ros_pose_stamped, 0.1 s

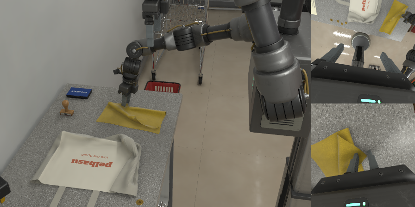R 676 -353 925, 20 -1 -98, -25 -97 -5, 27. L 456 36 1465, 0 0 -100, 0 -100 0, 110. Camera 239 1149 1969, 16 -81 -56, -98 -18 -1
right_pose: {position: {x: 0.6760, y: -0.3534, z: 0.9248}, orientation: {x: -0.987, y: 0.129, z: -0.100, w: 0.010}}
right_gripper: {position: 0.0266}
left_pose: {position: {x: 0.4556, y: 0.0358, z: 1.4648}, orientation: {x: -1.000, y: 0.000, z: 0.000, w: 0.000}}
left_gripper: {position: 0.1100}

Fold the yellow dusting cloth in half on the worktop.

right_pose: {position: {x: 0.6751, y: -0.3499, z: 0.9226}, orientation: {x: -0.981, y: 0.167, z: -0.100, w: 0.006}}
right_gripper: {position: 0.0209}
left_pose: {position: {x: 0.4561, y: 0.0358, z: 1.4648}, orientation: {x: -1.000, y: -0.001, z: 0.000, w: 0.000}}
